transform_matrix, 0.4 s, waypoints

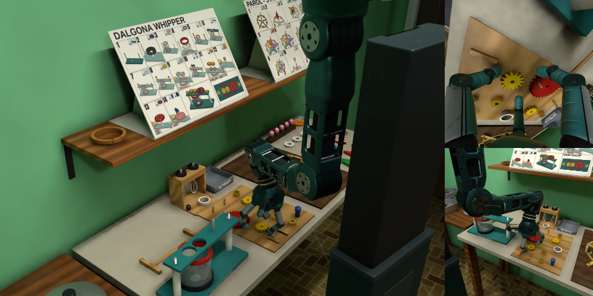R 313 -51 833, 25 5 -97, 95 19 25, 70, tips 0 -43 151, 38 22 151, -38 22 151. Base. Camera -524 797 1698, 68 -57 -45, -64 -77 0
matrix: -0.197 0.949 0.246 0.313 0.980 0.190 0.050 -0.051 0.001 0.251 -0.968 0.833; gripper: 0.070; thumb: 0.000 -0.043 0.151; index: 0.038 0.022 0.151; middle: -0.038 0.022 0.151
base: 0.000 0.000 0.000

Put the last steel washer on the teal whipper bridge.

matrix: -0.211 0.945 0.250 0.304 0.978 0.205 0.051 -0.056 -0.003 0.255 -0.967 0.843; gripper: 0.063; thumb: 0.000 -0.044 0.151; index: 0.032 0.019 0.142; middle: -0.032 0.019 0.142
